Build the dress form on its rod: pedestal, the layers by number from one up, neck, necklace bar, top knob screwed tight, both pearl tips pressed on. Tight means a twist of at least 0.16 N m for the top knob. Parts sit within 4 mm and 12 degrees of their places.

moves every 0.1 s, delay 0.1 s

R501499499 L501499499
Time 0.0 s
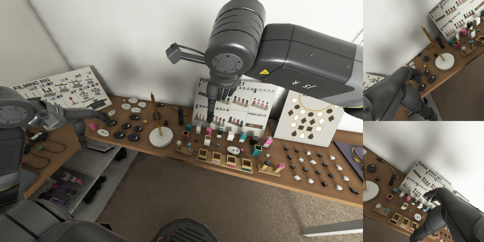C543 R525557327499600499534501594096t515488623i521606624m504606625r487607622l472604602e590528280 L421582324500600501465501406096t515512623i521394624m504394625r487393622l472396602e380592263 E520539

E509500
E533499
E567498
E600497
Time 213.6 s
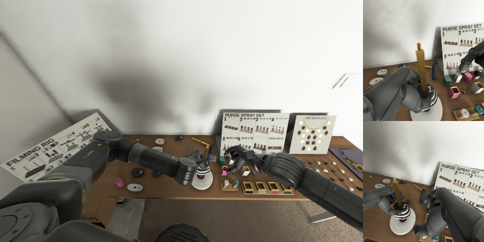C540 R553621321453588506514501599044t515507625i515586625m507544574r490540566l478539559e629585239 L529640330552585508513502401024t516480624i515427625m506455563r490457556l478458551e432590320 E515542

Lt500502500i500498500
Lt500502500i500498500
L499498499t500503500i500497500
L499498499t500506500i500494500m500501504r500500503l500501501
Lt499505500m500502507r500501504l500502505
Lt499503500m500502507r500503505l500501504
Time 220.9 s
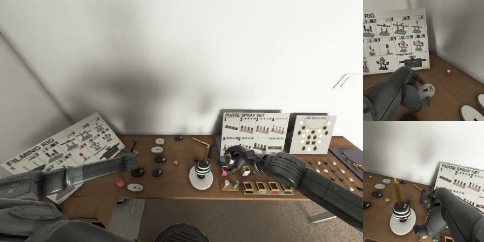C540 R553621321453588506514501599044t515507625i515586625m507544574r490540566l478539559e629585239 L433655355519585549592502461019t515476624i515429625m507456568r490460560l479461555e385591282 E515542

L541458491500517500500t502481495i502518495m500500497l500500498
L543460491500517500500t502480495i502519495m500500497r500499497l500499498
L547464489500518500500m500500497l500499498
L550466488501518499500e508502512
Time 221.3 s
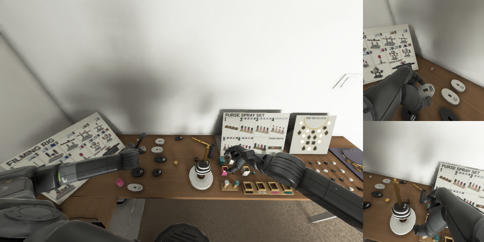C540 R553621321453588506514501599044t515507625i515586625m507544574r490540566l478539559e629585239 L448641351529585544582502443019t516476624i514429625m507456565r490459558l479460553e385589284 E515542

L551467487500517499500e512505515
L551467487500517500500t501486497i502513497m500499499r499499499l500499499e516508517
L550469488500517500500t501492499i502508499e519510518
L550470489500518500500m500499499r500499499e522510520
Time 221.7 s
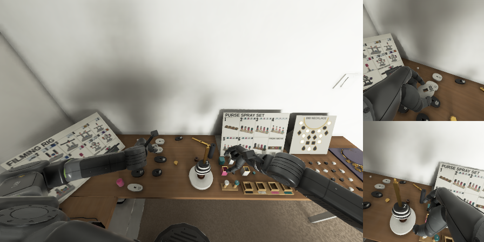C540 R553621321453588506514501599044t515507625i515586625m507544574r490540566l478539559e629585239 L468629346538585536566502425020t516477624i515429625m507456563r490458556l478459551e391592291 E515541

L550470489500518500500t501491498r500498499e525510523
L550471489500517500500e529509525
L551472488500517499500e532508526
L552471488500517499500e536505527
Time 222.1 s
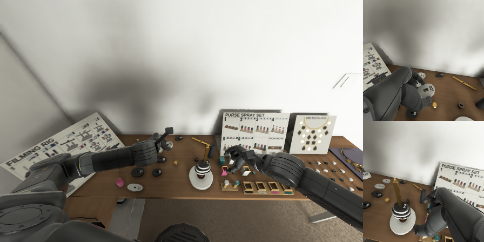C540 R553621321453588506514501599044t515507625i515586625m507544574r490540566l478539559e629585239 L491616340547585525544502410020t516476624i515428626m507455563r490457556l478458551e402596300 E515541

L551470488500517500500
L551468488500518500500
L549468488500518500500t501491498i500510498
L543470490500515499500e537492524
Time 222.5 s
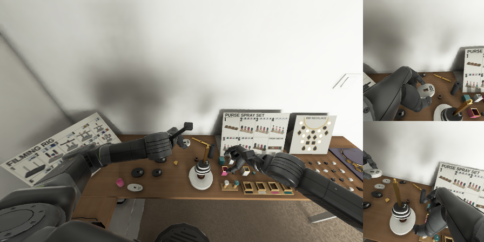C541 R553621321453588506514501599044t515507625i515586625m507544574r490540566l478539559e629585239 L508606336551585514524502403020t516476624i515428625m507455563r490457556l478458551e418596311 E515542

L534475492500512499500i501509498
L521483495500508500500i502510498
Li502509498
L501497499
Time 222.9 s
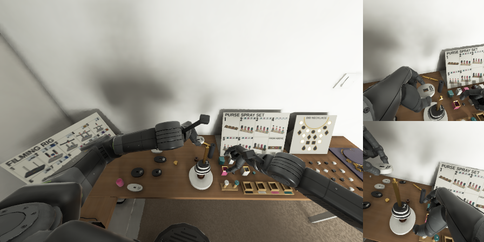C541 R552621321453588506514501599044t515507625i515586625m507544574r490540566l478539559e629585239 L518598334552585508512502401020t516477624i515428625m507455563r490457556l478458551e427593317 E515542

hold
L499499499500500499500
hold
hold
